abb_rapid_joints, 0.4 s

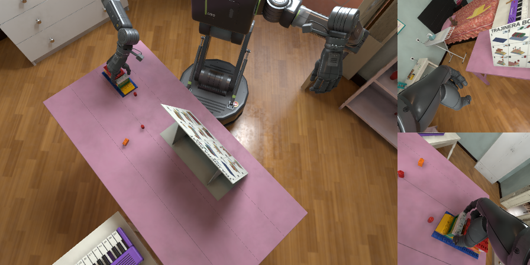R joints 93 79 -104 125 41 -71 89, 434 -379 90, 0 0 -100, 87 -50 0, 45, tips 15 6 124, 15 87 125, 6 45 63, -10 43 56, -22 42 51. L joints 93 79 -38 112 81 -109 39, 390 428 408, 0 0 -100, -97 -25 0, 26, tips 15 -26 124, 21 -67 126, 4 -67 125, -12 -68 122, -28 -70 109. Torso joints 219. Base. Camera 1014 186 1223, -35 -9 -93, -32 95 3
T_ROB_R: MoveAbsJ [93.0,79.3,-104.4,124.9,40.5,-70.7,88.6], vmax, fine, tool0;
T_ROB_R: g_MoveTo 44.7;
T_ROB_R: Set_thumb [15.5,6.4,124.3];
T_ROB_R: Set_index [15.0,87.1,125.2];
T_ROB_R: Set_middle [6.3,45.0,62.8];
T_ROB_R: Set_ring [-9.9,42.7,55.9];
T_ROB_R: Set_little [-21.8,41.7,51.3];
T_ROB_L: MoveAbsJ [93.3,79.3,-37.8,111.8,80.8,-108.9,38.7], vmax, fine, tool0;
T_ROB_L: g_MoveTo 25.9;
T_ROB_L: Set_thumb [15.1,-26.3,124.4];
T_ROB_L: Set_index [20.9,-67.0,125.6];
T_ROB_L: Set_middle [4.1,-67.3,124.9];
T_ROB_L: Set_ring [-12.4,-68.3,121.6];
T_ROB_L: Set_little [-27.6,-70.2,109.1];
Set_torso [218.6];
Set_base [0.0,0.0,0.0];

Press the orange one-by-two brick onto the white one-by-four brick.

T_ROB_R: MoveAbsJ [93.2,79.5,-104.2,124.9,40.8,-70.8,88.2], vmax, fine, tool0;
T_ROB_R: g_MoveTo 56.6;
T_ROB_R: Set_thumb [15.3,-1.4,124.4];
T_ROB_R: Set_index [15.0,95.1,125.2];
T_ROB_R: Set_middle [6.3,44.1,72.9];
T_ROB_R: Set_ring [-9.8,41.1,60.8];
T_ROB_R: Set_little [-21.0,39.3,58.8];
T_ROB_L: Set_thumb [15.1,-26.4,124.4];
T_ROB_L: Set_index [20.9,-67.1,125.6];
T_ROB_L: Set_middle [4.1,-66.8,125.4];
T_ROB_L: Set_ring [-12.5,-69.0,121.7];
T_ROB_L: Set_little [-27.5,-70.0,109.1];
Set_base [0.0,0.1,0.0];
